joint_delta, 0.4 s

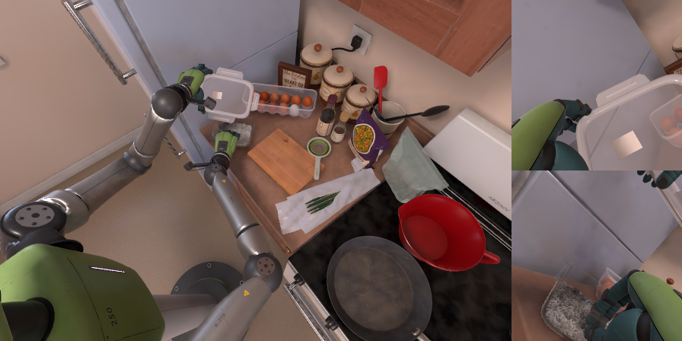R joints 70 -7 -94 71 3 -38 78, 588 292 45, 41 37 -83, 62 56 55, 0, tips 15 41 124, 20 54 125, 5 54 125, -13 54 122, -28 62 109. L joints 46 30 -15 113 -5 -106 39, 601 363 246, 32 25 -91, -72 -57 -41, 96, tips 14 17 120, 22 -113 120, 4 -110 123, -12 -107 121, -28 -105 102. Camera 368 -218 830, 25 38 -89, 75 -66 -8

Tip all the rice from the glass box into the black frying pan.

R498502503501492500504501t506539476i500477488m500490494r501494497l500500500 L500500500500500500500499t500493501i499513504m501502500r500500500l500500500
